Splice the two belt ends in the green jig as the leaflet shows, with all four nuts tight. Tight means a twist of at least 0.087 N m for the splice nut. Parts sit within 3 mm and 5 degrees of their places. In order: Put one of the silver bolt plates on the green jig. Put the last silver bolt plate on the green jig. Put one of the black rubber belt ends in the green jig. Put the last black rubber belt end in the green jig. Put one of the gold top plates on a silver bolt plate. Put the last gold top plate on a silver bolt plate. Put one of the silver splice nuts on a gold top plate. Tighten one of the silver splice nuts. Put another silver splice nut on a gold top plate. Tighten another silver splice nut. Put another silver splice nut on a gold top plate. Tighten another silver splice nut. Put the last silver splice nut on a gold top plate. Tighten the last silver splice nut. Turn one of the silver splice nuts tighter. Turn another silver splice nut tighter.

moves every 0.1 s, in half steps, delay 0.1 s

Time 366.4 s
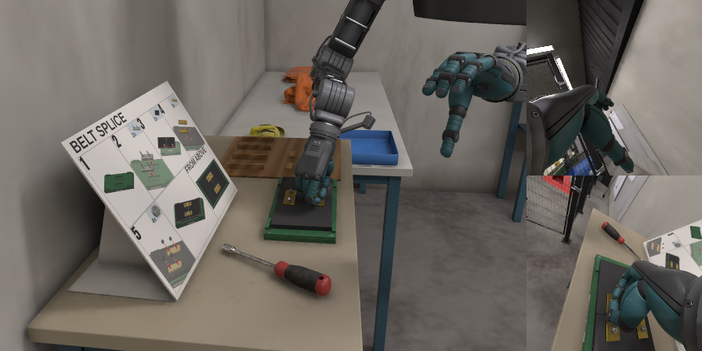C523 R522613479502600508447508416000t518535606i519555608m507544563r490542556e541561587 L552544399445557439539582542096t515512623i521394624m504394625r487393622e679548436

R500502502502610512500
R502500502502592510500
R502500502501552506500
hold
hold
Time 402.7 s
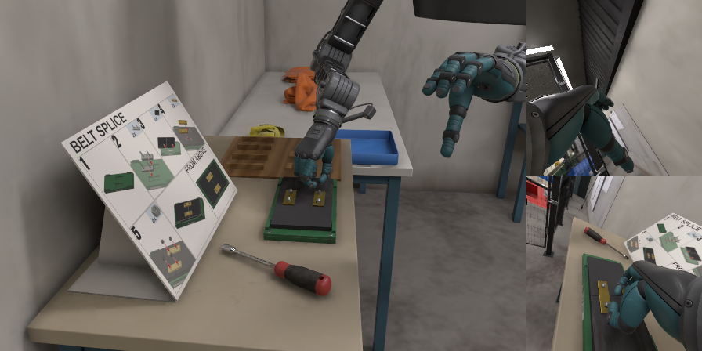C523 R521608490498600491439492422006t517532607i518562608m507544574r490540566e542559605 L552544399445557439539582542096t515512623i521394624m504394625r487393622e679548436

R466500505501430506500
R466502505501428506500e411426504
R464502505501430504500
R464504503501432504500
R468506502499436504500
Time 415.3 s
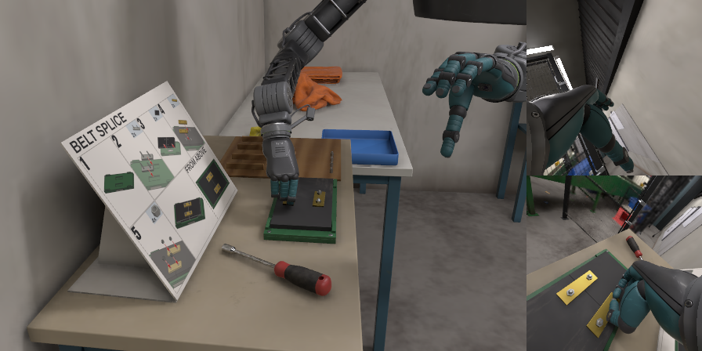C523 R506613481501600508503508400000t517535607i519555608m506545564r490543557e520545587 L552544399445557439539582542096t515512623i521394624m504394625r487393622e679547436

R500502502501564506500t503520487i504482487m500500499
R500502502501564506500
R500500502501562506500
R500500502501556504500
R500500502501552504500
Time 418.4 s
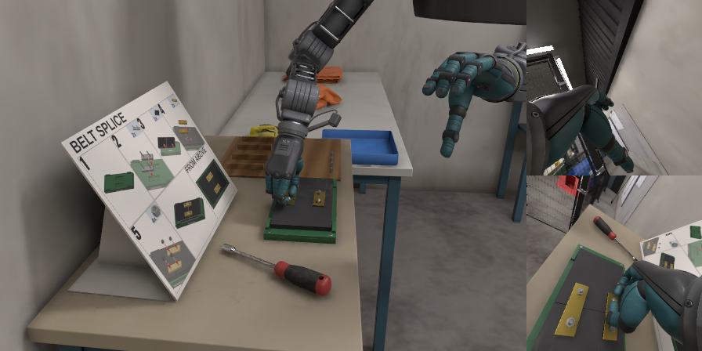C523 R506613482501600509463508407006t517532607i518562608m506544573r490540566e526551590 L552544399445557439539582542096t515512623i521394624m504394625r487393622e679547436

R498500498497462495500m500500501
hold
R502500500500498500500
hold
Rt500505500i501495500
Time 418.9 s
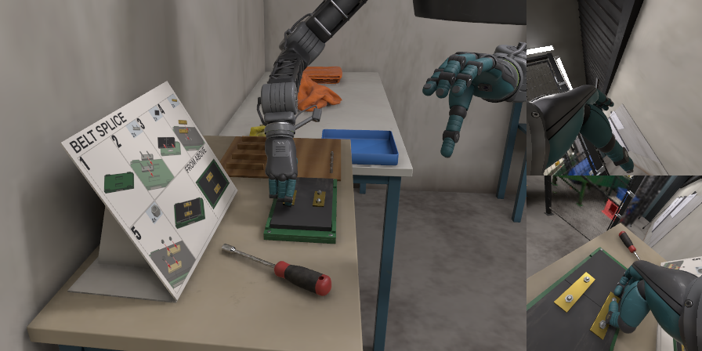C523 R506613481501600508495508400005t517532607i518562608m506544574r490540566e521546589 L552544399445557439539582542096t515512623i521394624m504394625r487393622e679547436

hold
R502502500i501495500
Rt500497500i500495500
Rt500497499i500495500
Rt501505496i501494496m500500499r500500499
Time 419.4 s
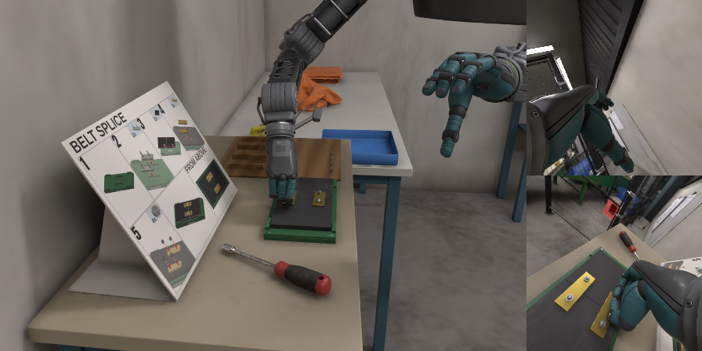C523 R506613481501600508495508400000t517535607i519556608m506544574r490540566e521546589 L552544399445557439539582542096t515512623i521394624m504394625r487393622e679547436

Rt501503498i501498498m500500498r500500498
Rt501505498i501496497m500500497r500500497
Rt501505498
Rt500506498i501494497m500500498r500501498
Ri501493497
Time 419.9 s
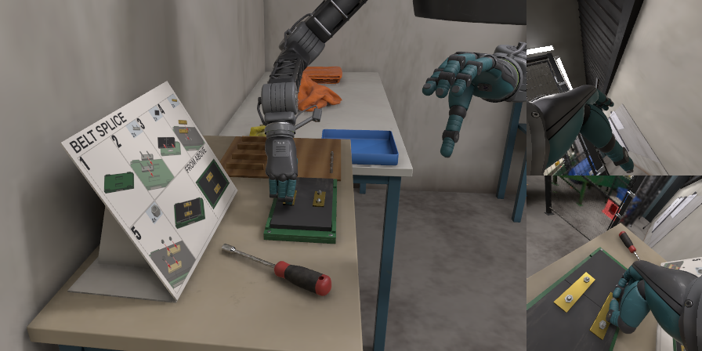C523 R506613481501600508495508400000t518535606i519555608m507544571r490541563e521546589 L552544399445557439539582542096t515512623i521394624m504394625r487393622e679547436

Rt500507497i501493496m500500499
Rt501508496i502492495m500500499r500500499
hold
Rt501509496i501491495m500500498r500500499
Rt500510495i500490494r500500499
hold
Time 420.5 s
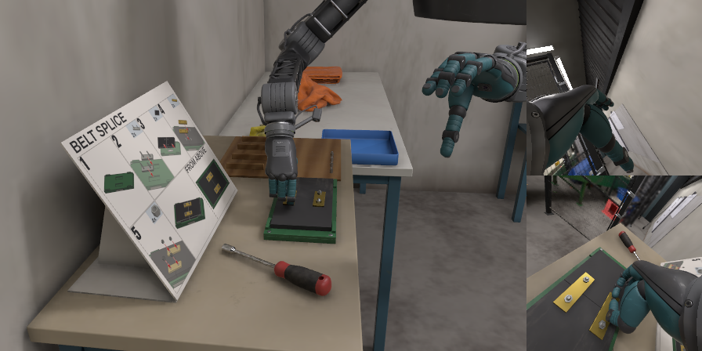C523 R506613481501600508495508400000t518535606i520555608m507544569r490541561e521546589 L552544399445557439539582542096t515512623i521394624m504394625r487393622e679547436

Rt501511494i502489493m500500499r500500499
hold
Rt502512494i502488493r500501499
hold
Rt503513493i499488492m500500499r500500499
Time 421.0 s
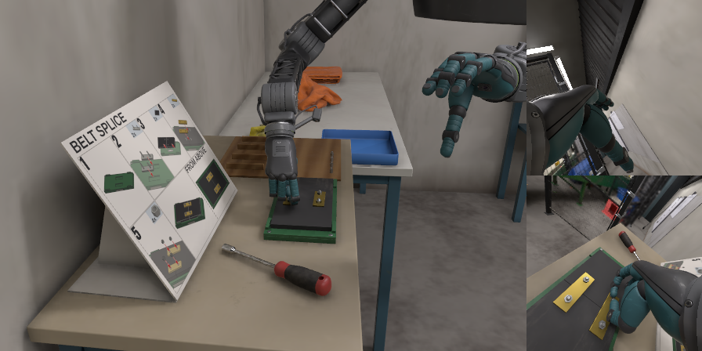C523 R506613481501600508495508400000t517535606i523554608m507544567r490541560e521546589 L552544399445557439539582542096t515512623i521394624m504394625r487393622e679547436

hold
Rt504515492i503486491r500500499
hold
Rt504516491i503485490m500501499r500501499
Rt504517490m500501498
Ri503484489r500500499
Rt504518489r500500499
hold
Rt504519488i503483488m500500499
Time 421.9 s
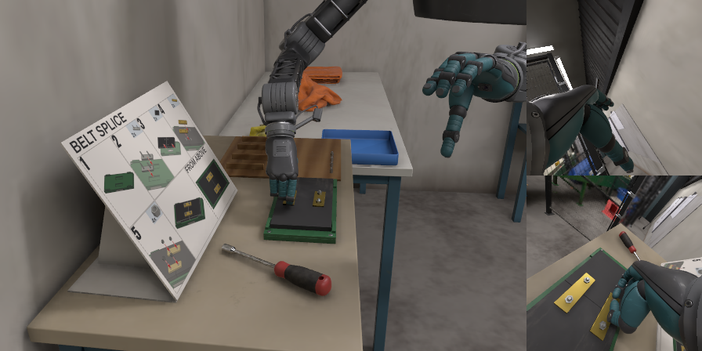C523 R506613481501600508496508400000t516535607i519555609m507545564r490542557e521546589 L552544399445557439539582542096t515512623i521394624m504394625r487393622e679547436

hold
Rt505520487i504482487r500501499
hold
R498502502500508500500
R498502502500524502500
R498502502500536502500
R498502502501542504500
R498502502501542504500
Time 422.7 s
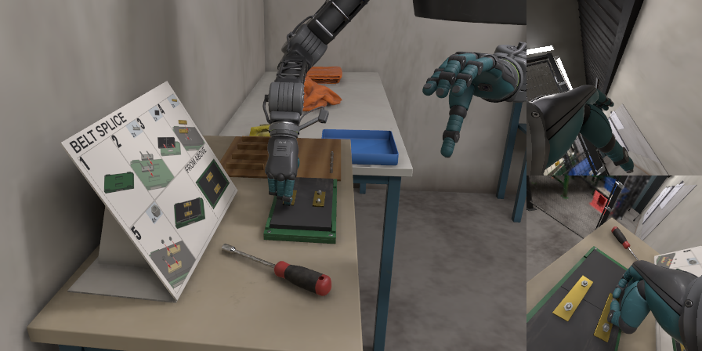C523 R506613481501600508479508403000t516535607i519555609m507545564r490543556e523548590 L552544399445557439539582542096t515512623i521394624m504394625r487393622e679547436

R498502502501544504500
R498502502500534502500
R498502502500520502500
hold
hold
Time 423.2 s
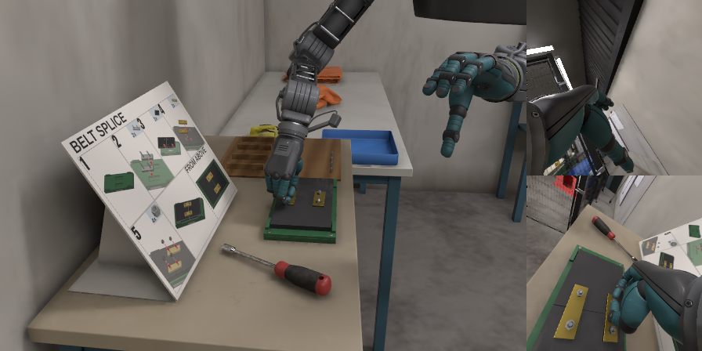C523 R506613481501600508454507411000t516535607i519555609m507545564r490543556e528552589 L552544399445557439539582542096t515512623i521394624m504394625r487393622e679547436

R498502502500516502500
R499502504500532502500
R499502504501542504500
R499502504501540504500e520516486
R501502504500526502500
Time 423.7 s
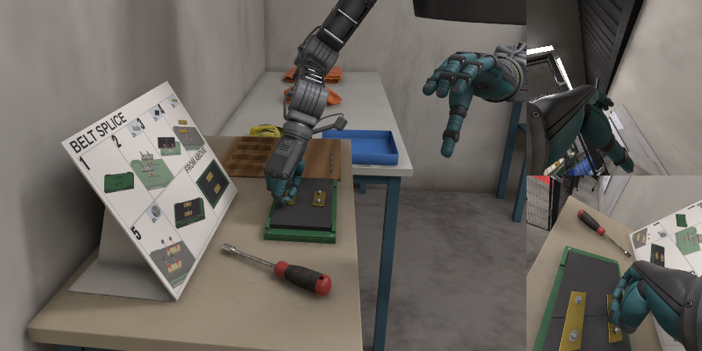C523 R506613481501600508440507420000t516535607i519555609m507545564r490543556e531555588 L552544399445557439539582542096t515512623i521394624m504394625r487393622e679547436

hold
Rt507521486m500500499r500500499
hold
hold
R500500502500500500500
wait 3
Rt504513493i502488493
R500502502500502500500t501502499i501498499
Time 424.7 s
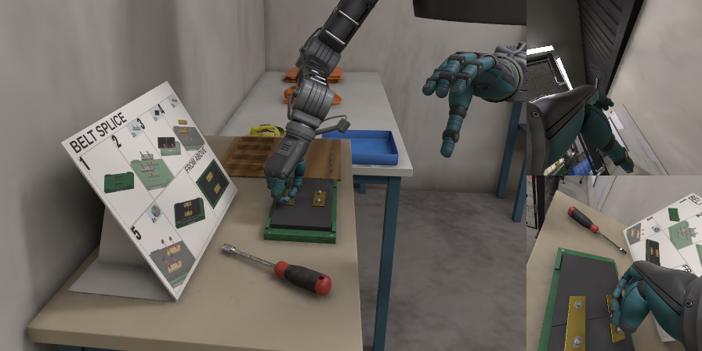C523 R506613481501600508432507427000t515535607i519555609m507545563r490543555e532556587 L552544399445557439539582542096t515512623i521394624m504394625r487393622e679548436

R500502502t499498500i499502500
R502502500500502500500t499496500i498504500
Rt499494502i499505500
Rt500498500i499505500m500500501r500500501
hold
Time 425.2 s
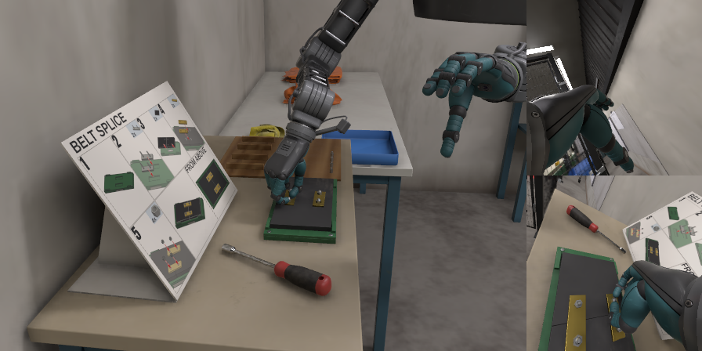C523 R506613482501600508431507428004t515532607i519557609m507545563r490543555e532556587 L552544399445557439539582542096t515512623i521394624m504394625r487393622e679548436

Ri499502500
Rm500499503r500499503
Rt501501500m500499505r500498505
Rm500500506r500499505
Rt502501499i500500499m500500506r500499505
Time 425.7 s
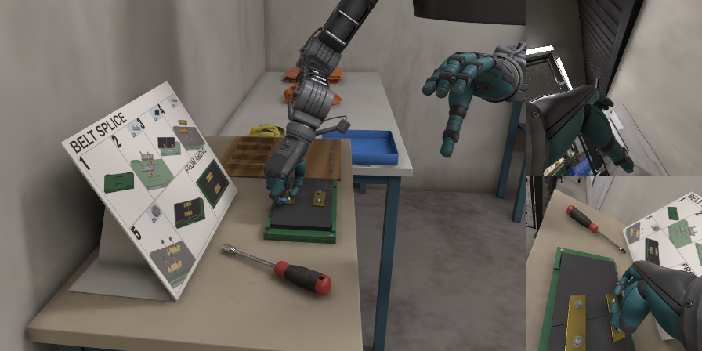C523 R506613482501600508431506428006t516532607i518562609m507544566r490542559e532556587 L552544399445557439539582542096t515512623i521394624m504394625r487393622e679548436

Rm500500505r500499504
Rt501500500r500499504
hold
R500498500t500496500i500504500m499500501
R500492502t499486501i498515500
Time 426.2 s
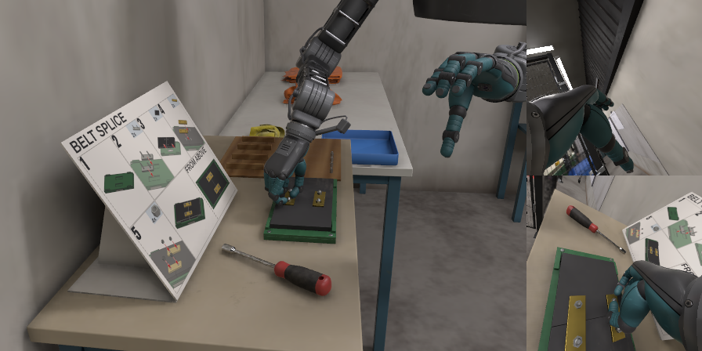C523 R506613482501600508431506428006t517532606i518562608m507544573r490541566e532556587 L552544399445557439539582542096t515512623i521394624m504394625r487393622e679548436

R500484502t497481509i497524513m500500501
R500468502t498479515i498522516
R502454502496500503500t499485514
R509442506489498508500i500504504
R517440513479494517500
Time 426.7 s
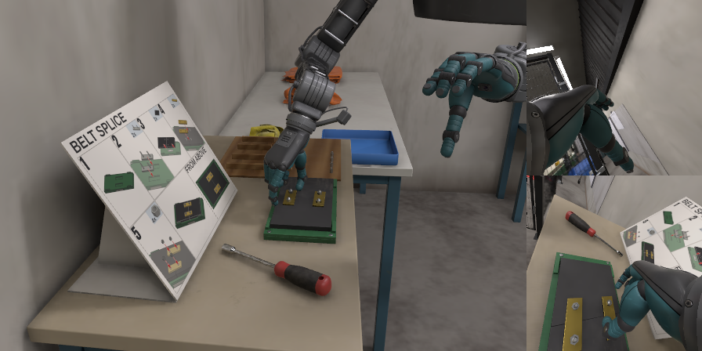C523 R506607482501600507431505428043t515508621i515589623m506544574r490541566e531555588 L552544399445557439539582542096t515512623i521394624m504394625r487393622e679548436

R527438521465492527500t500499501
R534440526452490536500t500498500
R538440529443488542500
R539442531440488545500t500499500e562502606
R538446527443488542500e573504589
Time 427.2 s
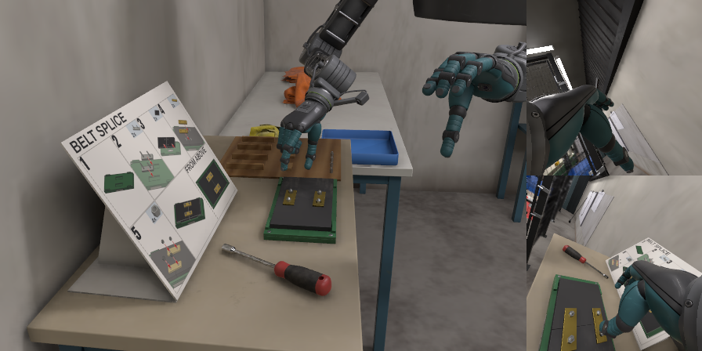C523 R511593485480596480438472427047t515505624i515590624m506544574r490541566e537555608 L552544399445557439539582542096t515512623i521394624m504394625r487393622e679548436

R535450522448488537500e593512567
R527460515459490531500e608522541
R521474512470494522500e597522523
R510488508482496514500e561514510
R503496504493498506500e527506503
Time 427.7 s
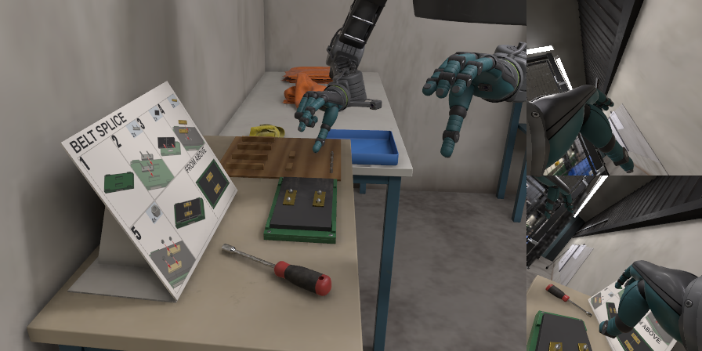C523 R518579490457567440461426445048t515504624i515590624m506544574r490541566e558558623 L552544399445557439539582542096t515512623i521394624m504394625r487393622e679548436

hold
hold
hold
hold
hold
